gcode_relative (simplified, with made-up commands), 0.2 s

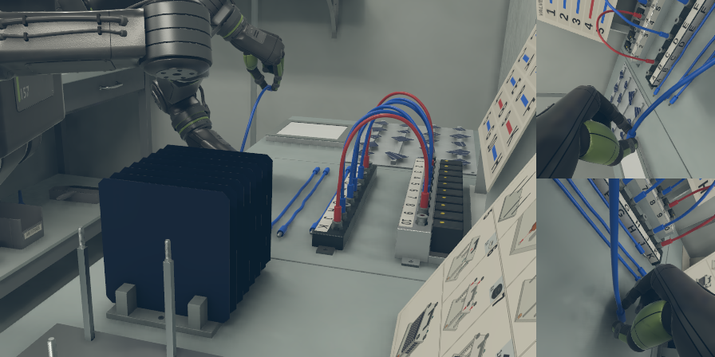R 403 12 23, -8 -27 -96, 96 -27 0, 8, tips 15 30 124, 15 63 125, 6 43 74, -10 40 66, -21 39 60. L 482 294 196, 15 54 -83, -96 27 0, 0, tips 15 -37 125, 16 -58 126, 7 -45 63, -10 -43 56, -22 -42 51. Base. Camera 475 -964 391, 1 95 -31, 100 0 2

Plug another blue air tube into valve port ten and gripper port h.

T1 G91 G1 X0.0 Y0.0 Z0.0 A0.0 B0.0 C0.0 S4.6
T1 M100 (thumb) 0.0 3.1 0.0
T1 M100 (index) -0.5 -3.4 0.0
